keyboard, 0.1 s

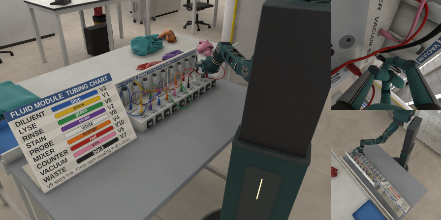R 191 638 1459, -51 43 75, -22 -90 37, 14, tips 0 30 106, 7 4 149, -7 4 149. Base. Camera 1625, 0 54 84, 100 0 0

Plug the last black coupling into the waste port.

> x14
